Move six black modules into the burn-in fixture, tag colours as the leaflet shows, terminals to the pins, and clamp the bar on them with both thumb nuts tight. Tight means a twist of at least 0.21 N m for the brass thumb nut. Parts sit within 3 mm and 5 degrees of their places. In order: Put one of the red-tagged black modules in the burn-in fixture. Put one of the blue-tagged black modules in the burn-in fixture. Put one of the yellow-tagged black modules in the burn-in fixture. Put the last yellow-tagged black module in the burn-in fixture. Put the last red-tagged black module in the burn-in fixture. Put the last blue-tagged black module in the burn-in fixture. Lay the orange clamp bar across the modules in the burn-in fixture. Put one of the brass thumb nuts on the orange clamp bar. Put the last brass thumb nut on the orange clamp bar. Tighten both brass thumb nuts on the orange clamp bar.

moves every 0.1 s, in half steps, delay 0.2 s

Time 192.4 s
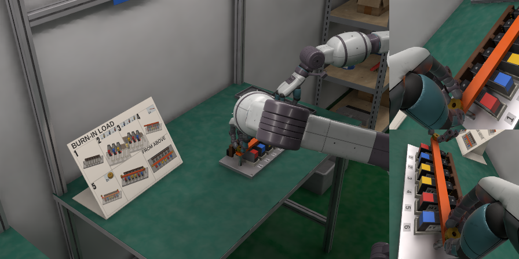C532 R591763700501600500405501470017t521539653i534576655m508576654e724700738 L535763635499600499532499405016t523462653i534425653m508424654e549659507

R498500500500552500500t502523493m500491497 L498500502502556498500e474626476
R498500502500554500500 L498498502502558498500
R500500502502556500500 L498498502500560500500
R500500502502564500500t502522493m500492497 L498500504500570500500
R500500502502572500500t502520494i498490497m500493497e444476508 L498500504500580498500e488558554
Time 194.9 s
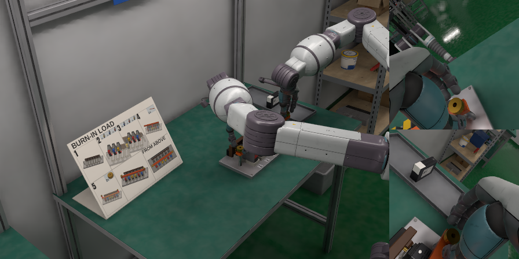C532 R591763700500600500551500586039t521528653i533587655m509587654e668681735 L535763635500600500424500565038t522471653i534413654m509412655e545693552

hold
R500494500500486500500 L502492500500486500500e498494494
R502488498500466498500e522488504 L504488500500466500500e496490478
R502488498500442500500e544490508 L502490498500442500500e490500464
R500494498500420500500e568500514 L500494498500422500500e486508444
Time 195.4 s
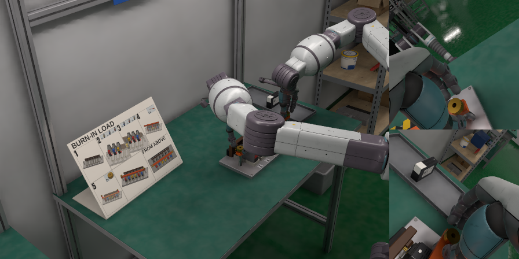C532 R590762700500600500548500588038t521529653i533587655m509587654e669681735 L535762635500600500422500563038t521472653i534413654m509412655e545693551

R502502498498404500500 L500500498500404500500e484510418
R500500500498394502500 L500498500502394500500e484500398
R502498500500392502500 L500500498504392498500
R504500500500396504500 L500500498504396498500e493492388
R502498500498402504500 L500498498504404498500
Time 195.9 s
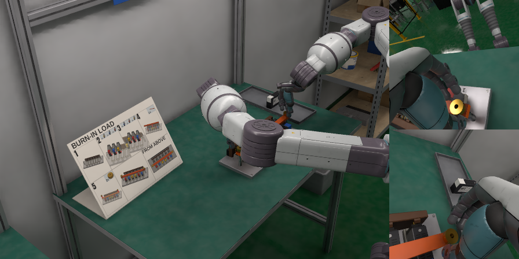C532 R590761700502600500476501597038t521529653i533587655m509587654e688682738 L535761635499600498400499495038t521472653i534413654m509412655e542693536

R502500502498408504500 L500496500504410500500e504470406
R502502502498414504500 L500500500504414500500
R500500502496420502500 L498498500504420500500
R500498502496424502500 L500500498504424500500e516438448
R500500502496428502500 L500500500504428500500e520418468
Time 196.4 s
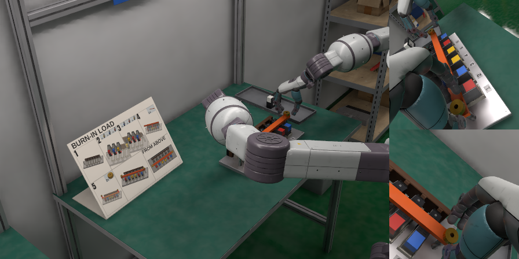C532 R591761699501600502410501544038t521529653i533587655m509587654e717695739 L535761635499600498439498421038t521472653i534413654m509412655e542687511

R500500502496438502500 L500498500504438500500e522414484
R500500502496446502500 L502498500504446500500
R498500502498450502500 L500500500502450502500e532394524
R500502502498450500500 L500502500500450502500
R500500502498454500500 L502498502500454502500
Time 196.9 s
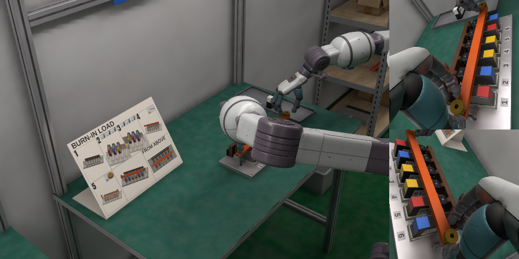C532 R591761699500600501401500485038t521529653i533587655m509587654e725699737 L535761635501600500495500400038t521472653i534413654m509412655e547667505

R500500502498460500500 L502498500500460502500
R500500500498464500500 L500498498500464502500e542420556
R500502500498466498500e478498504 L500500498500466500500e520466526
R498500498500466498500 L498502498500466500500e498504498
R498500498500464498500 L498502500500466500500e484528484
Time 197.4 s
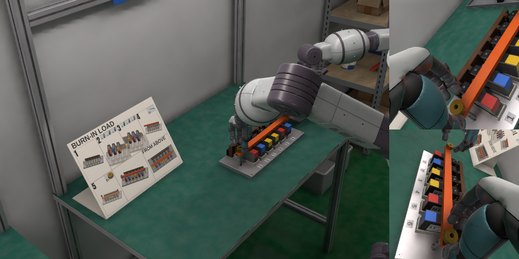C532 R591761700499600501415500447038t521529653i533587655m509587654e722697738 L535761635500600500534500406038t521472653i534413654m509412655e558640519

R498500500500454500500 L500498502500454502500e468556472
R500502500500436500500 L500498500500434502500e462572480
R498500502500420498500 L498500500500420502500
R498500502500404498500 L498502502500406500500e496508564
R498502502500394498500 L502500504498396500500
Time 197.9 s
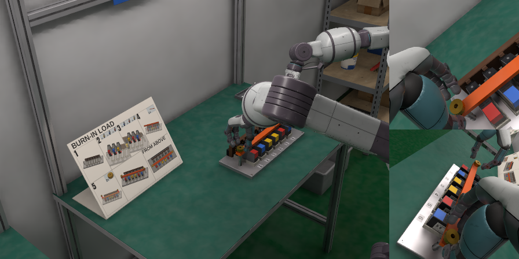C532 R591761700499600501444500417038t521529653i533587655m509587654e713695739 L535761635501600500569500428038t521472653i534413654m509412655e553649515

R500506502500390498500e378478497 L504500504498390502500e513488616
R498508500502390496500t500501500i500498500m500499500 L502502502496390502500
R498508498502410496500t500505500i500494500m500496500 L502504500496390502500e492550598
R498510498502436496500t500508500i500491500m500492500 L502510498496392500500t500499501m501501500
R498506500504466496500t500510500i500494499m500490500 L502514498496410498500t500496501i500503501m501505500
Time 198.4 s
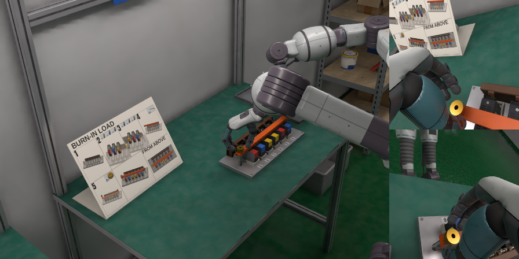C532 R591762700498600499533500406037t521529653i533587655m509587654e686691739 L535761635500600502599500512038t521472653i534413654m509412655e554650537

Rt500502500i500494499m500496500 L504510504496436498500t500492500i500507500m500508500
R504500500502498498500t500497500i500495500m500496500 L506506502496466500500t500490500i500510500m500510500
Rt500504499i500499500m499499500 Lt500495500i500506500m500505500
Rt501514497i499497499m499495498 Lt500501500i500505500m500505500
Rt502521494i499494497m499492496 Lt500496499i499501500m500502499
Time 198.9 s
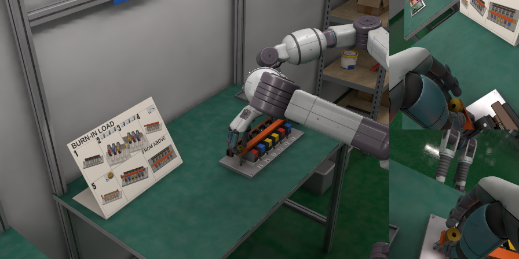C532 R591763700500600500560500420023t521534653i533577655m509578654e677691738 L535763635499600501569500573024t521465653i534420654m509420655e552662551

Rt502522493i499492497m500491496 Lt501486496i499504498m499506497
R500500498t502523493i499492497m500491496 Lt502477493i499508497m499508496
R500500498500512500500e508494500 L500500500500512500500t502476492i499509497m499510496
R500500498500538500500 L500500498500538500500
R502498498500568502500t501521493 L500500496500566498500i498509497m500510496e480510436
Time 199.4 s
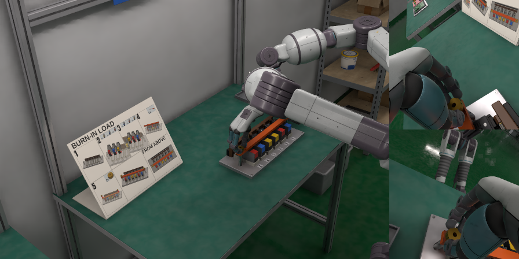C532 R591763700500600500560500420018t522537653i533575654m509576654e677691738 L535763635499600500569500573018t522462653i534424654m509423654e552662552

R502500498500594502500t501519494i499493498m499492497 L498498498500592500500
R500500498500610500500t501521493m499490496e614518509 L498498498502608500500
R502498498500614500500 L498498498502614500500
R500500500498610502500i498492497 L498498498502610500500e491504382
R500500500498598504500e606522490 L498500498504598498500
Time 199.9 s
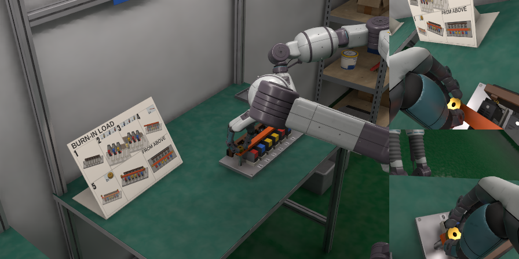C532 R591763700501600501499501400018t522538653i534575654m509577654e694693740 L535763635500600499598500517017t523461653i533424654m509424654e548662536

R500498500500590504500 L498498498504590498500
R500498500500582504500 L498498500504582498500e500512420
R500498500500574504500 L498500500502574498500
R500498502500570504500 L498500500502570498500t499479493
R500500502500566502500 L498500500502566498500e504498466
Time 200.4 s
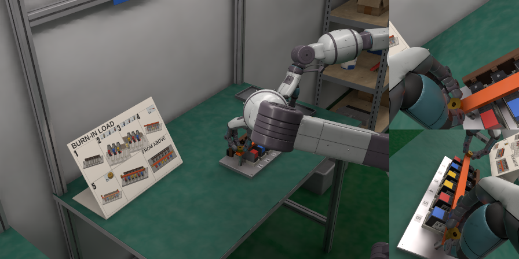C532 R591763700501600501423501436017t522538653i533575653m508577654e718698739 L535763635500600499577500436016t523461653i533424654m509424654e547663512

R500500500500558502500 L498498500502560498500
R500500502502554500500 L498498500502554498500
R500500502502552500500t500515496i499494499m500492497 L498498502502550498500
R498500502500552500500t500514496 L498500502502550498500e482576470
R500500502500554500500t501517495i499493498m500490496e486488504 L500498502502554500500e478616472
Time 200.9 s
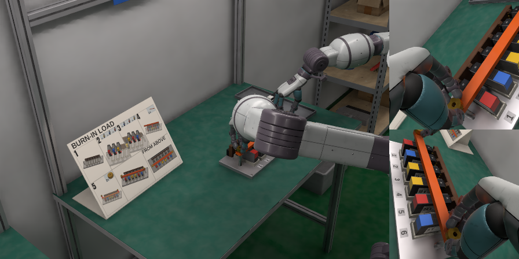C532 R591763699501600500401500488018t521539652i533576653m509578654e725700737 L535763635500600499530499405016t522461653i533424654m509424654e548664505

R500500504502558500500t503519494i499493497m499489495e488486502 L500498502502558498500e476634480
R500500506502560500500t504520494i498493497m499487495 L498498502500560498500e482620502
R502500506502564498500t505520494e450490510 L500498502500562498500e492566508
R500500504502574498500t505516495i498494498m500491496 L500500502500572500500e490562540
R502500502502584498500t505514496m500494497 L500500502498582500500
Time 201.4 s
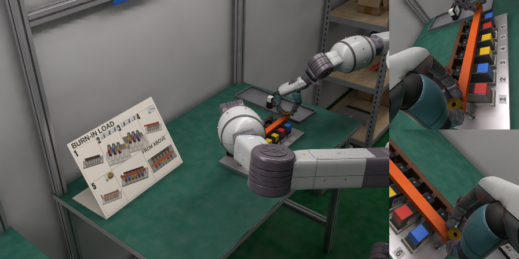C532 R591763699500600500407500537017t518539652i534575653m509577654e721698738 L535763635500600500481500402016t522461653i534424654m509424654e543691500

R500500500502586498500t507518495i498492498m499492497 L500500502498592498500t498479493e490550586
R500500500502584498500t507520494i498490497m499491497 L500500502498604498500
R502500500502564498500t509520494 L502498504498612500500e497516624
R498500500502532498500i498489496 L502498504496614500500e505492628
Rt511520494 L504498504496614502500e509476630
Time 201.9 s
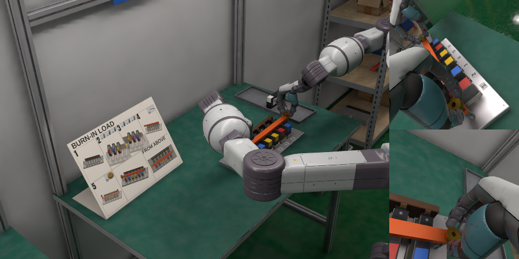C532 R591763700499600500455500589016t516539652i533577654m508574653e699693740 L535763635500600501418501443016t522461652i533424654m509424654e541704516

L504498502496616502500e515476618
L504498502496608502500e518464604
Rt513520494m500495498 L502498500496594502500e518448582
R498498498 L502498498496568504500t493479493i499511497m500506497e516448552
L500498496496534502500
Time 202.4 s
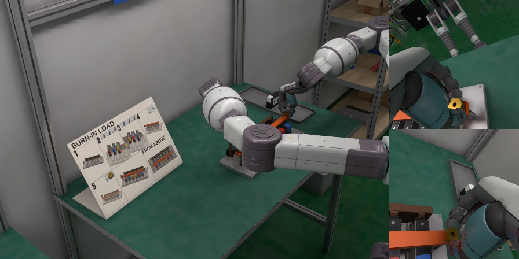C532 R591763700500600501467499595015t515539652i534576654m508573653e693692740 L535763635501600502408500540016t526461653i533423654m508426653e543700545

Rt514520494i498488496 L500498496496512502500t490478493m501505498
hold
Lt499479493
Rt507510498i498494498m500498499 Lt500489497i499506498m500502499
Rt499500500i499500500m500500501 L496498494t501500500i499500500m499500500
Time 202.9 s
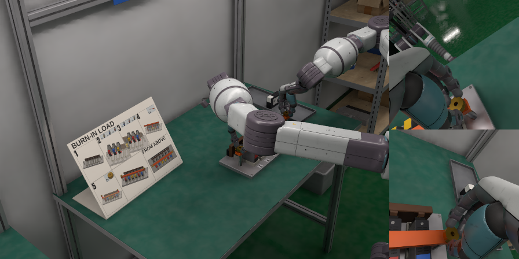C532 R591763700500600501467499595015t516539652i534576654m509573653e693691740 L535763636500600500425500566016t519461653i534422655m508428653e545694552

Ri500501500m500501500 Li500499500m500499500
Rt501500500 Lt500500499m500499500
Rt502500500i500501500m500501500 Lt500500499i500499500m500499500
Rt502499500i500501500m500501500 Li500498500m500499499
Rt502495500i500505500m500506500 Lt500504500i500495500m500495499
Rt505491500i500509500m500513500 Lt501508501i500493500m501488500
